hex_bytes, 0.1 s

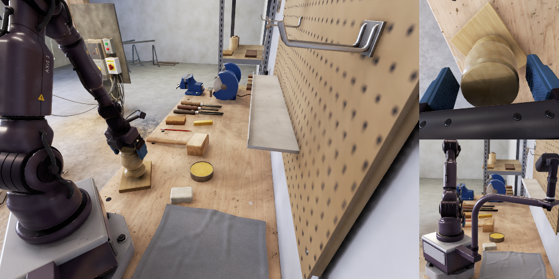R -285 422 584, 6 98 20, 96 0 -29, 94. Camera 1428, 0 54 84, 100 0 0

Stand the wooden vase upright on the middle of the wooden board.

80C7F677D800800800000
